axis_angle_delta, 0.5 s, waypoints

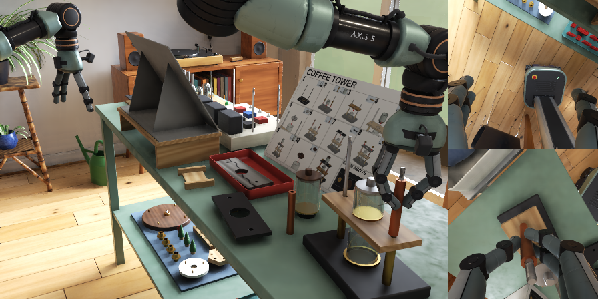R 386 -686 189, -2 4 -100, -50 86 5, 3, tips 0 -10 145, 12 9 146, -12 11 146. L 390 238 193, 0 0 -100, 0 -100 0, 126, tips 0 75 145, 12 -74 147, -12 -74 147. Base. Camera -304 -889 525, 72 60 -36, 64 -77 0

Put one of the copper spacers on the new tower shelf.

right position: -0.1 0.1 -0.6; rotation: -0.80 -0.60 0.03 0.1; gripper: 0.0; thumb: 0.0 1.2 -0.6; index: 0.0 -0.7 -0.3; middle: 0.0 -1.3 -0.6
left position: 0.0 0.0 0.0; rotation: -1.00 -0.08 0.02 0.1
base: 0.0 0.0 0.0
